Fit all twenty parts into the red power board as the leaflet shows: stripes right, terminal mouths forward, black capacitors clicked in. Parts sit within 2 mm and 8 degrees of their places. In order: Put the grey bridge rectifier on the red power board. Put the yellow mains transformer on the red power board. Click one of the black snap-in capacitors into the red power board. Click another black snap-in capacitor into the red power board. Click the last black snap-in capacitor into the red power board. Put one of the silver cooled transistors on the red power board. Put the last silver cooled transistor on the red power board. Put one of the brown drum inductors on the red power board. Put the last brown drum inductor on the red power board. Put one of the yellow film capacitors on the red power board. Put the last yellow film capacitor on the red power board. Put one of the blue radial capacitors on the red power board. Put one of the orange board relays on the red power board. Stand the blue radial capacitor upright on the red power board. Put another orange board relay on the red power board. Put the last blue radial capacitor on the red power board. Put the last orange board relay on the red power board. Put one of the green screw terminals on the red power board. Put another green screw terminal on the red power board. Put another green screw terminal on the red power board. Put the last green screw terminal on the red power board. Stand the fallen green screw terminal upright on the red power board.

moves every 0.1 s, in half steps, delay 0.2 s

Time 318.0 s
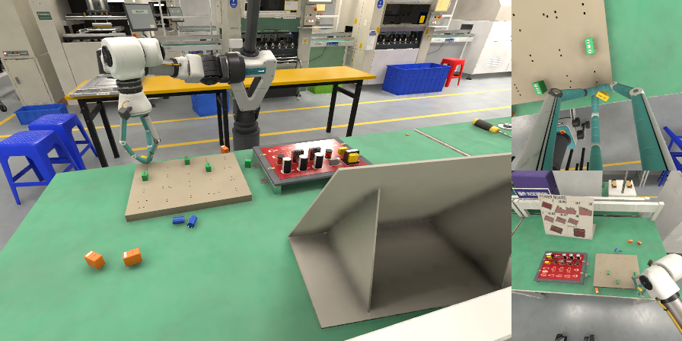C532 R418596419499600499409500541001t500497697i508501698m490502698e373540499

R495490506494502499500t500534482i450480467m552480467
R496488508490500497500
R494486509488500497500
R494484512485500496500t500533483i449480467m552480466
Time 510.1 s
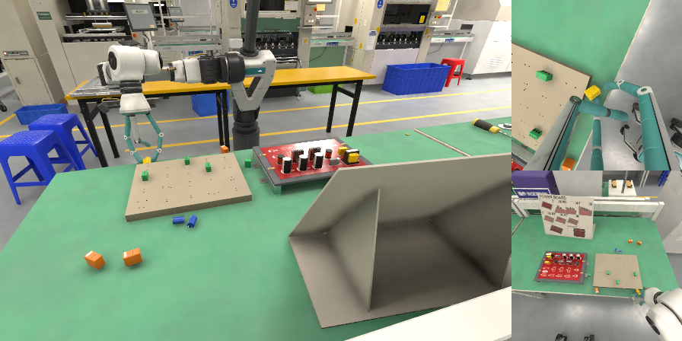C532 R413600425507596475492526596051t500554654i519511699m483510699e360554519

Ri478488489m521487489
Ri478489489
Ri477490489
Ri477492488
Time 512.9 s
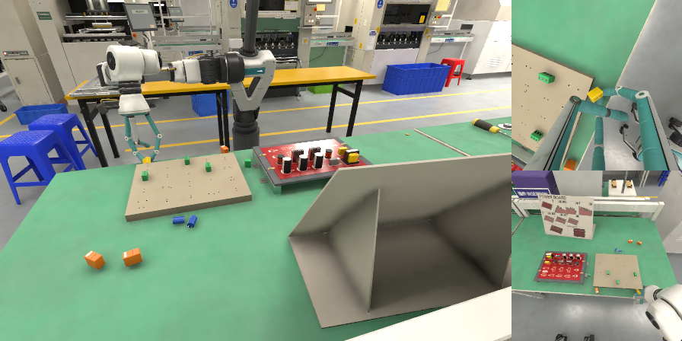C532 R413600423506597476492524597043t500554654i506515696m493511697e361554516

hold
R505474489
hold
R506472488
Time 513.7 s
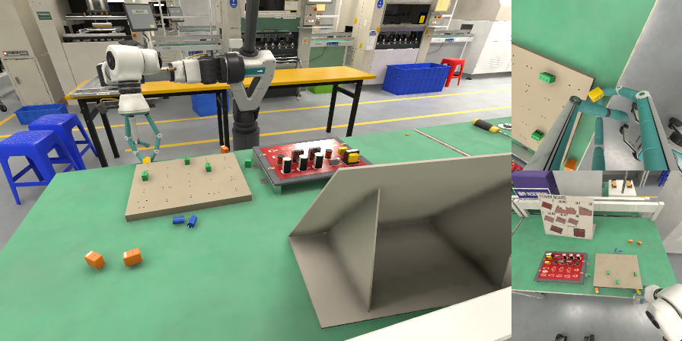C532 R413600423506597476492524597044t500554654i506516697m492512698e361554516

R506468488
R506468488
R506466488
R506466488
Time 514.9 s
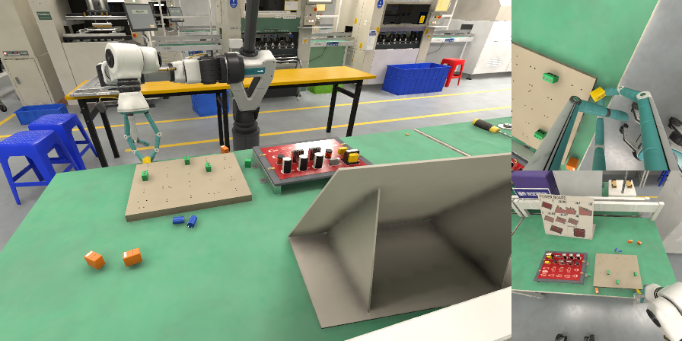C532 R413599422506597476492524597049t500554654i509519698m490515699e362553515

hold
hold
hold
hold
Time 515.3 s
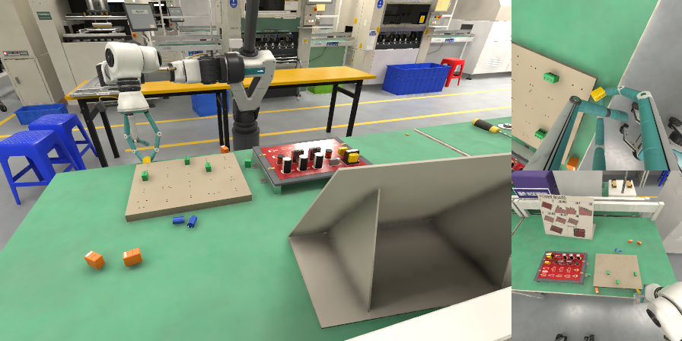C532 R414598422506597476492524597049t500554654i509519698m490515699e362553515

hold
hold
R506470488
R506468488
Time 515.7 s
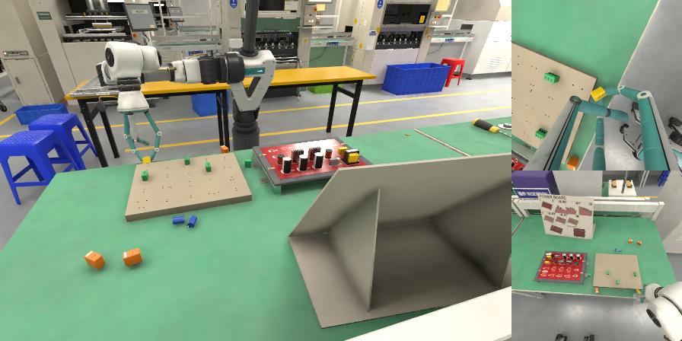C532 R414598422506597476492524597049t500554654i510519698m490515699e362553514

R505468486
R507468485
R507468485
R507466485
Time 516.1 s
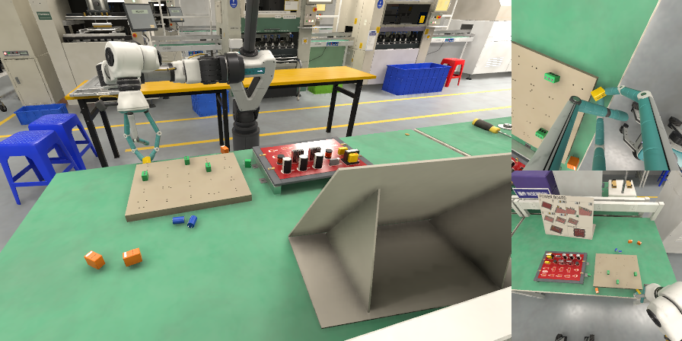C532 R414598422506597476492524597050t500554654i510519698m490515699e362553514

hold
R507466485
hold
R507466485
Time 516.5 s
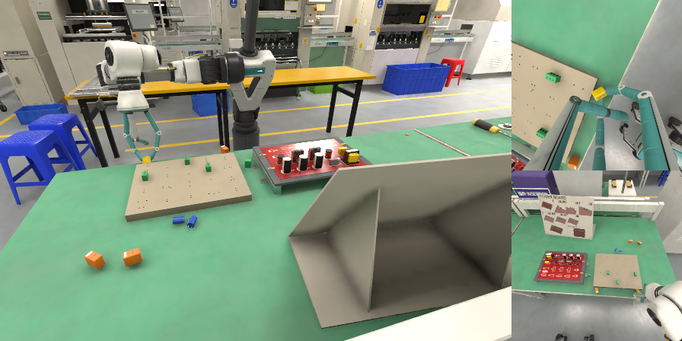C532 R414597422506597477492524597051t500554654i511520698m489516699e362553514

hold
hold
hold
hold
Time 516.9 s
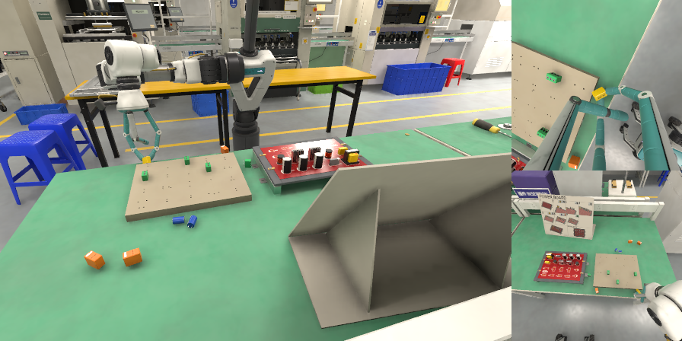C532 R414597422506597477492524597052t500554654i511521699m489517699e362553514

hold
hold
hold
hold
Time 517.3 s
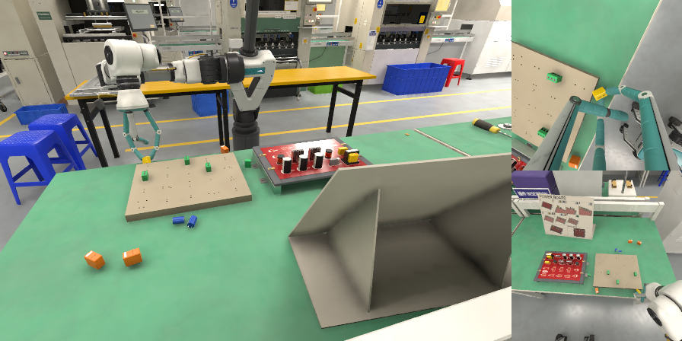C532 R414596422506597476492524597052t500554654i511521699m488517699e362553513

hold
hold
R507472485
R505472484
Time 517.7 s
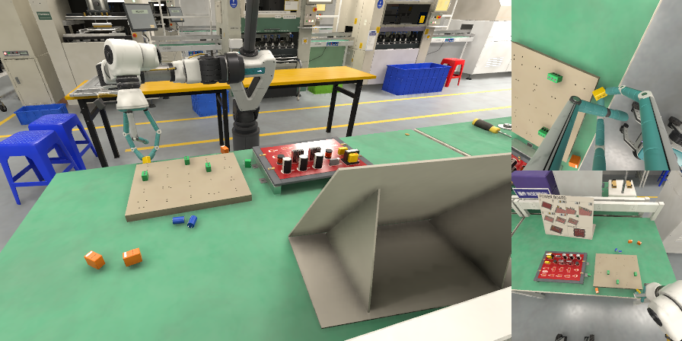C532 R414596422506597476492524597052t500554654i511520699m488517699e362553513

R507472482
hold
R507474482
R507474482
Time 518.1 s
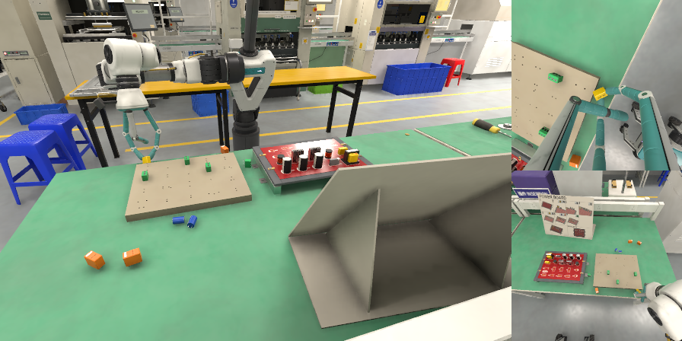C532 R414596421506597477492524597053t500554654i512521699m488518699e362553513

R509474481
R509474481
R509474481
R507474480
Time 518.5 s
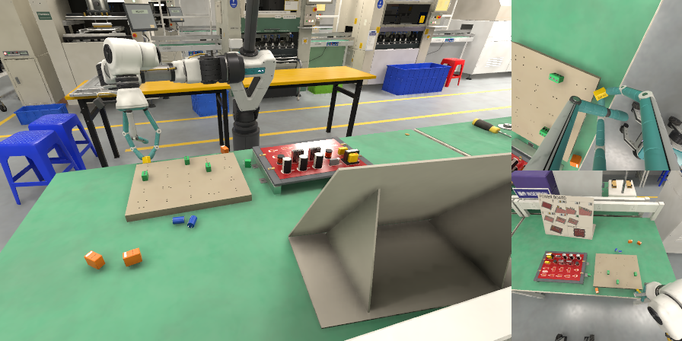C532 R414596421506597477492524597054t500554654i512522699m488519699e363552512

R507474480
R507474480
R507474480
R507474480
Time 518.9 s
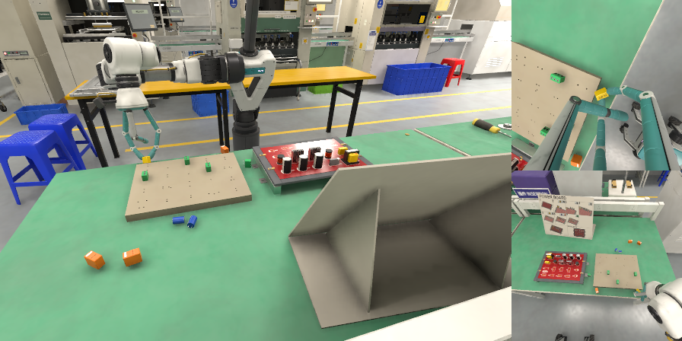C532 R414595420506597477492524597056t500554654i513523699m488520699e363552512

R507474480
hold
hold
hold
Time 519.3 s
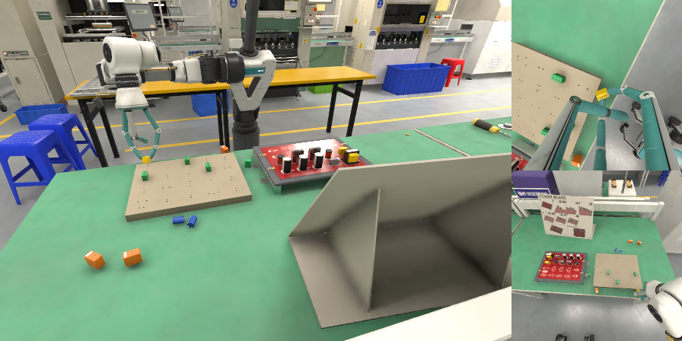C532 R414595420506597477492524597057t500554654i513524699m488521699e363552511

hold
hold
hold
hold
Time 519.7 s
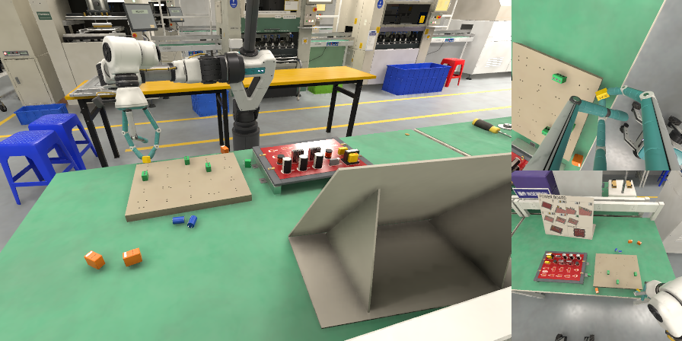C532 R414595420506597477492524597057t500554654i513524699m487521699e363552511

R506482488
R504486495
R502492503
R501496509
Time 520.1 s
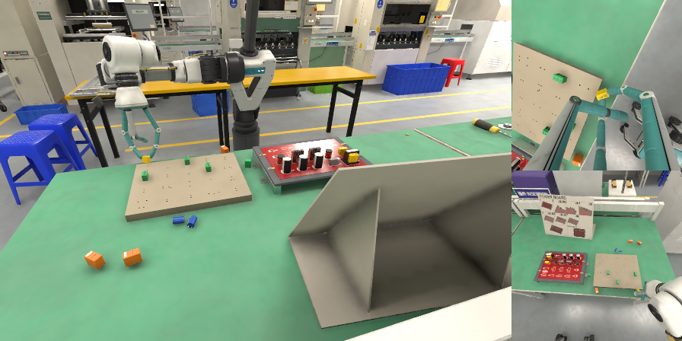C532 R414594420506597477492524597057t500554654i513523699m487521699e363552511

R499498513
R499502516
R499502516
R498502514
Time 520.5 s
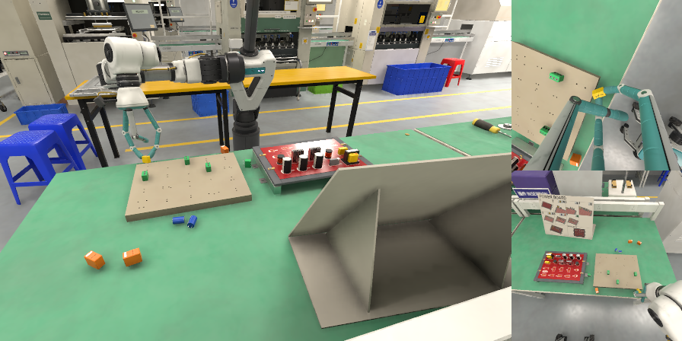C532 R414595422506597476492525597047t500554654i511514697m487511698e362553514

R496496515
R497490517
R498478514i474493488
R500468510499502498500i477494489
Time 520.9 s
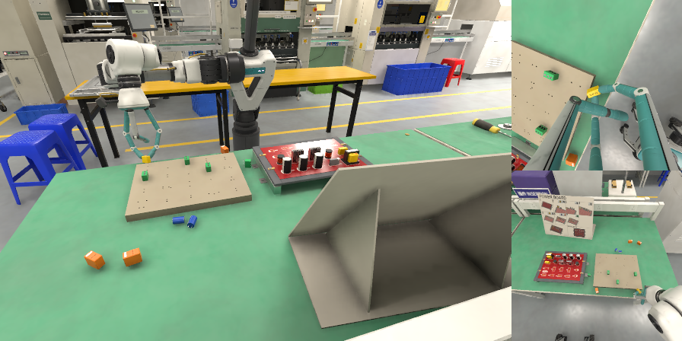C532 R413596425506597475492525596037t500554654i508505695m488503697e361553517

R500466510499514496500i485493492m520489489
R498474514502528493500i485491491m521492490
R499482516502526493500i491491494
R502500499498494501500
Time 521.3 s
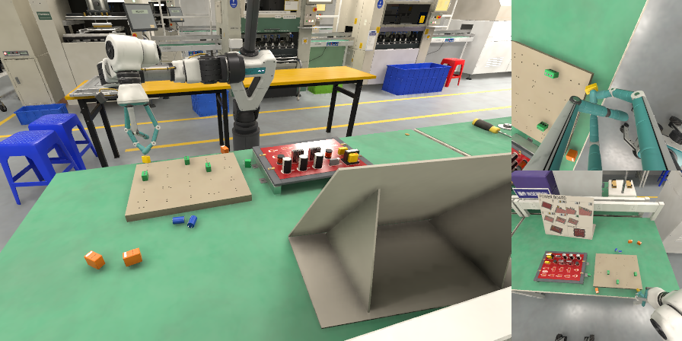C532 R413593426507596475494526596037t500554654i491504688m505490687e360553518

hold
R502506493
hold
hold
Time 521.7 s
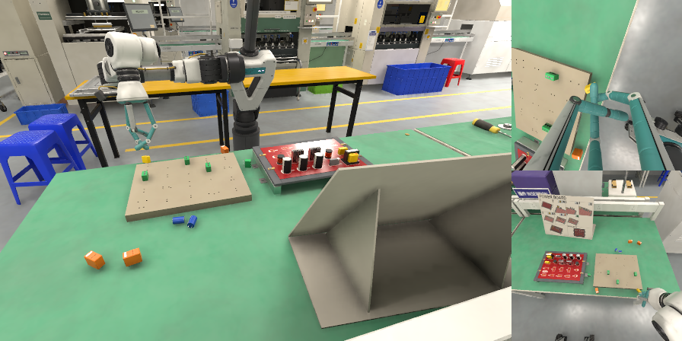C532 R412593427507596475498526597043t500554654i487501686m513487684e360553518

Ri520503509m486514510
Ri522505510m481516511
Ri521504509m481516511
Ri512502505m484513508
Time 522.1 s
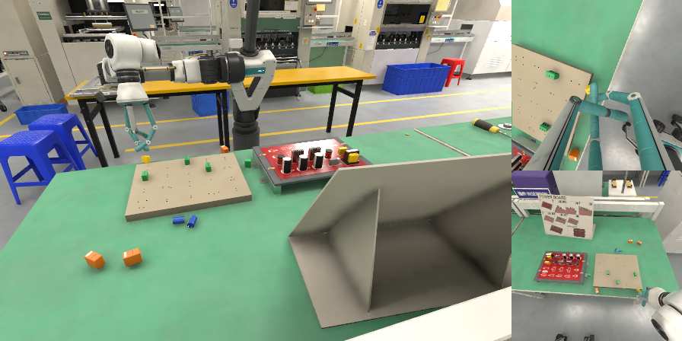C532 R412593426507596474496526596041t500554654i489502688m512489685e360553518

Rm490507505
hold
Rm497501502
hold
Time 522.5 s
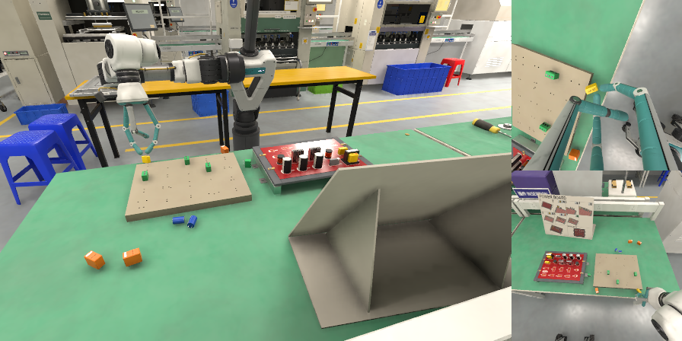C532 R412593426507596474496526596041t500554654i513507699m489506698e360553518

hold
Rt500482519
hold
Rt500481518
Rt500479516
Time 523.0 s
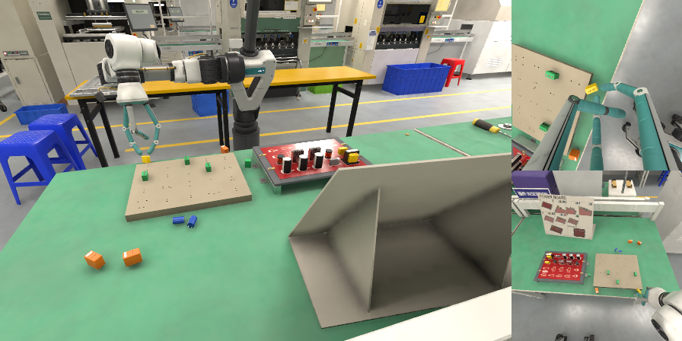C532 R412593426507596474496526596037t500544665i513508699m486508700e360553518

Rt500478515
Rt500477514
Rt500475512
Rt500476510
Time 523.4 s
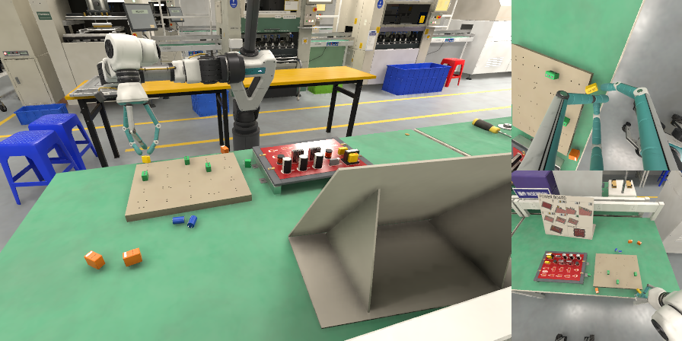C532 R412593426507596474496526596019t500517686i513508699m486508700e360553518

Rt500478507
Rt500481503
Rt500483502
Rt500483501
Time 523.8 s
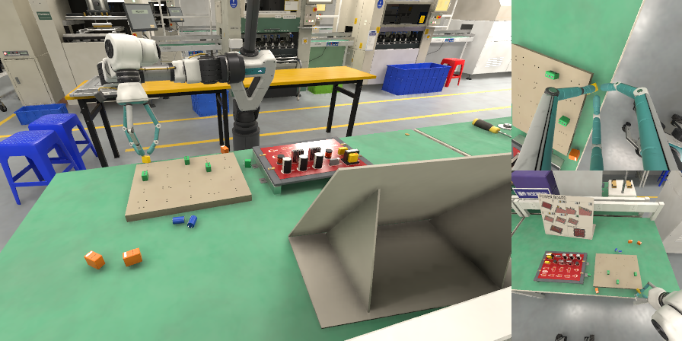C532 R412593426507596474496526596017t500487699i513508699m486508700e360553518

Rt500484500
hold
R501494504502506499500
R500490507502516496500
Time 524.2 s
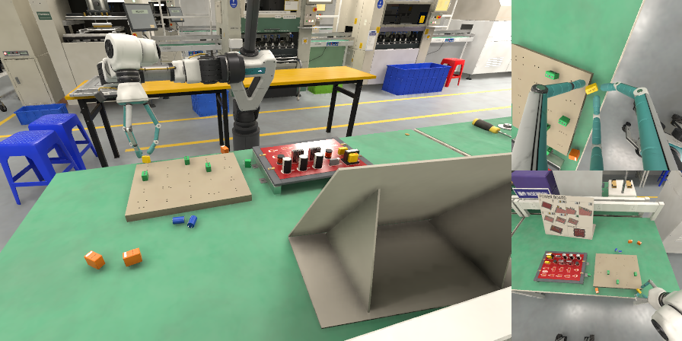C532 R412593426507596474496526596031t500465700i513508699m486508700e360553518

R500492507502518496500
R500504507500514497500
R501514504
R501520502
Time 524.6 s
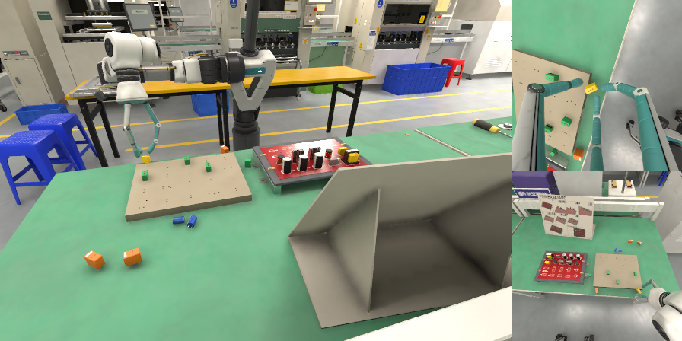C532 R412593427507597475503525597033t500462699i513508699m486508700e360553518

R502518499
R502514499
R502506499500500500500
R503502500
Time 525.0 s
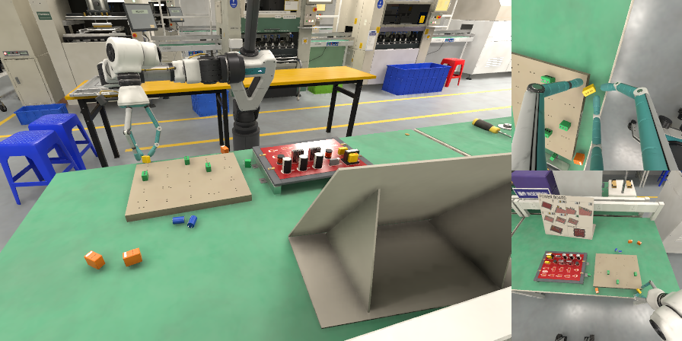C532 R412596427506597475505525597033t500462699i513508699m486508700e360554519

hold
hold
hold
Ri487492497m511494498
Ri480488491m521489491
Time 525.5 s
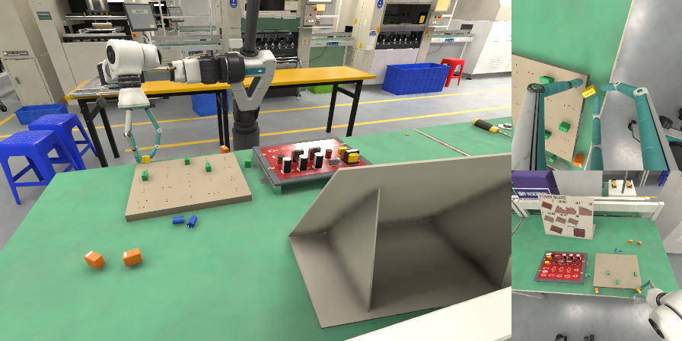C532 R412597427506597475505525597033t500462699i513508699m486508700e360554519

hold
Ri488493492m514492491
Ri485494491m515490490
Ri488497494m511492493
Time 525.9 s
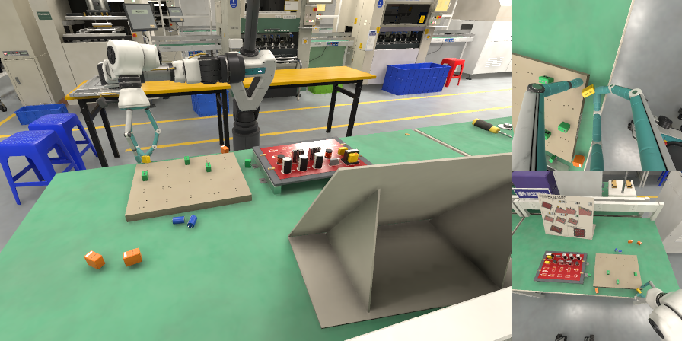C532 R412597427506597475505524597016t500462699i503499695m498503696e360554519

Ri487499495m508493495
Ri488501497m506493497
Ri489501497
R504494499i490501497
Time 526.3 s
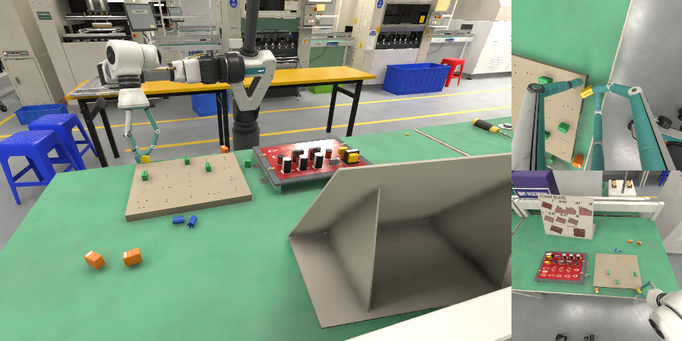C532 R412597427506597475505524597018t500462699i503495693m501503693e359554519

Ri489501496
Ri487501496
Ri483502494
Ri475503490
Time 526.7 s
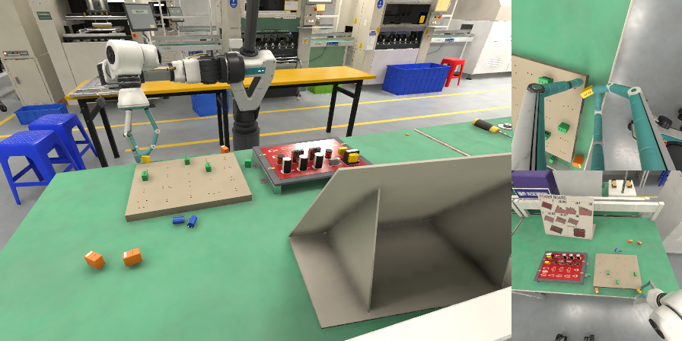C532 R412597427506597475505524597018t500462699i503495693m501503694e359554519

Ri471503487
R508492497i471503487
R509492496i471503486
R512490493i471503486
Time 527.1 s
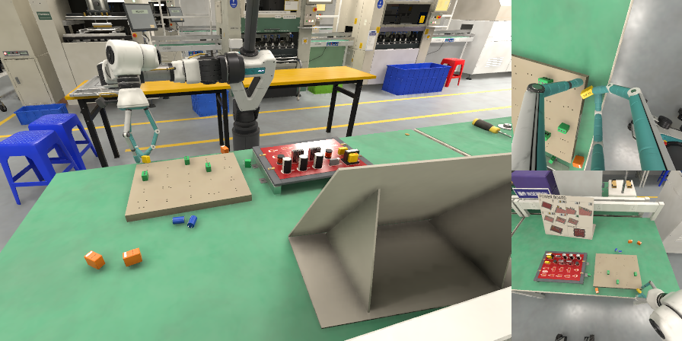C532 R412597427506597475505524597018t500462699i500496693m499504695e359554519

R513488491
R513488491i471503486
R515488489i472502486
R516488491i472501486
